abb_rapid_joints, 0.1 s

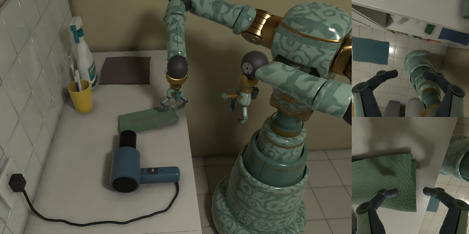R joints -40 113 22 122 84 -59 -98, 334 -291 25, 7 -5 -100, -82 56 -9, 32, tips 0 -21 84, 0 22 84. L joints 106 16 -90 111 -87 85 -31, 341 -50 140, 11 -9 -99, -59 -81 0, 32, tips 0 22 85, 0 -21 85. Torso joints 321. Camera 924 237 719, -55 -49 -68, -66 75 0
T_ROB_R: MoveAbsJ [-40.1,112.9,21.8,121.6,84.3,-58.6,-98.1], vmax, fine, tool0;
T_ROB_R: g_MoveTo 32.2;
T_ROB_R: Set_thumb [0.0,-21.5,84.3];
T_ROB_R: Set_index [0.0,21.6,84.3];
T_ROB_L: MoveAbsJ [106.0,16.3,-90.1,110.8,-87.3,84.5,-31.1], vmax, fine, tool0;
T_ROB_L: g_MoveTo 32.3;
T_ROB_L: Set_thumb [0.0,21.8,84.9];
T_ROB_L: Set_index [0.0,-21.4,84.8];
Set_torso [320.6];

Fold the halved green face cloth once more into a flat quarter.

T_ROB_R: MoveAbsJ [-43.5,113.8,21.7,120.3,82.5,-55.2,-98.1], vmax, fine, tool0;
T_ROB_R: g_MoveTo 32.0;
T_ROB_R: Set_thumb [0.0,-21.8,84.4];
T_ROB_R: Set_index [0.0,22.0,84.3];
T_ROB_L: g_MoveTo 32.2;
T_ROB_L: Set_thumb [0.0,21.9,84.7];
T_ROB_L: Set_index [0.0,-21.2,84.7];
